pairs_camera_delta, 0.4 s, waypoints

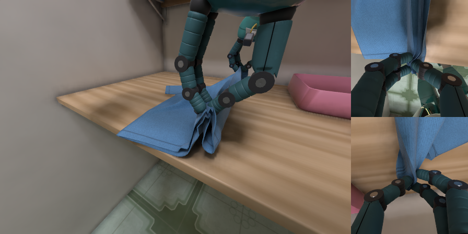R 231 -171 409, 14 56 82, -83 -38 40, 0, tips 0 -4 145, 12 18 145, -12 7 148. L 41 -22 154, -14 81 57, 83 41 -38, 0, tips 0 11 145, 12 -3 146, -12 -4 146. Base. Head -3 30. Camera 948, 0 -87 -50

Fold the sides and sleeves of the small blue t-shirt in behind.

R: position x=+9 y=+9 z=+1 rotation rx=-1.2 ry=-0.8 rz=+1.0 thumb thumb_x=+0 thumb_y=+9 thumb_z=-5 index index_x=+0 index_y=+0 index_z=+0 middle middle_x=+0 middle_y=-11 middle_z=-5 | L: position x=+9 y=+11 z=+2 rotation rx=+0.7 ry=-0.6 rz=+1.0 thumb thumb_x=+0 thumb_y=-24 thumb_z=-13 index index_x=+0 index_y=+17 index_z=-10 middle middle_x=+0 middle_y=+18 middle_z=-10
